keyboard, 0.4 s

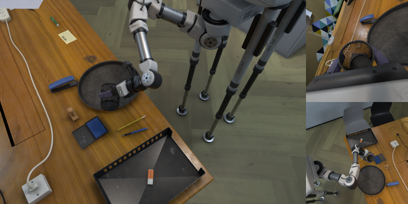R -199 732 544, -85 51 13, 40 46 79, 79. Camera 934, -1 83 55, 100 1 0

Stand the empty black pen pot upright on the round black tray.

> a28 f20 w99 i15 q3 l4 x10
